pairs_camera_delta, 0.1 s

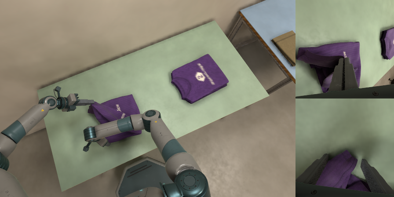R -299 279 1202, 3 34 94, -78 -58 23, 88. L -354 24 1116, 61 0 79, 68 -51 -53, 3. Base. Camera 1234, -3 -33 -94

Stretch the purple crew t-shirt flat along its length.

R: position x=+1 y=+1 z=+4 rotation rx=+0.3 ry=-0.1 rz=+0.4 | L: position x=+0 y=+0 z=+0 grip=-2 | base forward=+0 left=+0 turn_left=+0.0
